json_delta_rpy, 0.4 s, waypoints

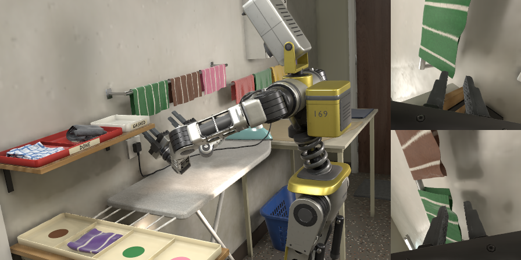R 626 -36 1123, 74 0 67, 67 0 -74, 26. L 618 165 1121, 74 0 67, 67 0 -74, 26. Base. Camera -519 1482 1513, 55 -80 -24, -84 -54 -10

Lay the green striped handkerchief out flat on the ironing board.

{"right": {"position": {"x": 1.1, "y": 0.1, "z": 3.9}}, "left": {"position": {"x": 3.0, "y": 0.2, "z": 1.1}, "rotation": {"roll": 0.1, "pitch": 0.1, "yaw": 0.0}, "grip": 0.27}, "base": {"forward": -0.6, "left": 0.0, "turn_left": 0.0}}
